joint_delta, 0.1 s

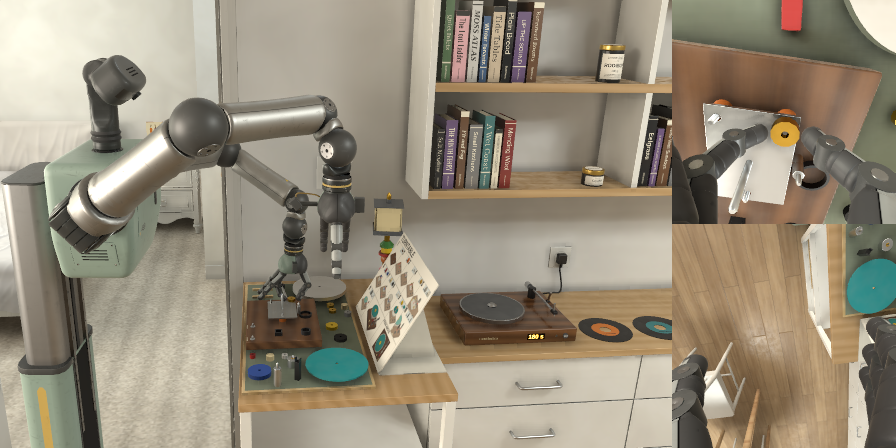R joints 133 25 -121 85 -84 38 52, 571 -198 453, 0 0 -100, 0 100 0, 126, tips 0 -75 145, 23 74 147, 0 74 147, -23 74 147. L joints 85 64 -112 96 -65 -3 -51, 459 418 78, -5 -1 -100, 99 14 -5, 28, tips 0 24 145, 23 -97 134, 0 -21 146, -23 -99 132. Torso joints 830. Base. Camera 519 -1476 954, 4 95 -32, 100 -3 2

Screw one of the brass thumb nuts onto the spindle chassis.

R499501500501501499501500 L479509528498500500718493t500498500i500495496m500505499r500497498 T501 B500500500
